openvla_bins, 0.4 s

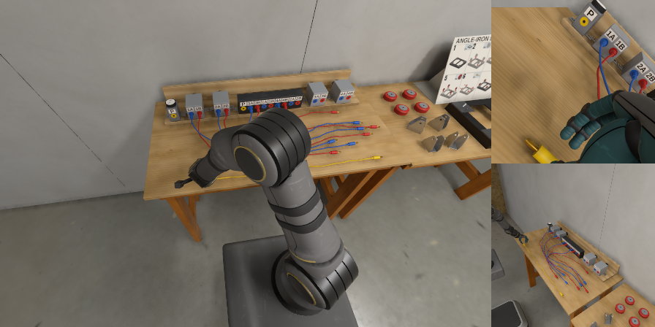R -153 45 781, -6 56 83, -16 -82 55, 22, tips 13 22 104, 20 57 105, 5 57 105. Base. Head -9 55. Camera 1553, 0 -58 -82

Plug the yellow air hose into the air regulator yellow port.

128 138 142 128 127 127 70 128 128 128 128 128 128 128 128 128 128 128 128 128 128
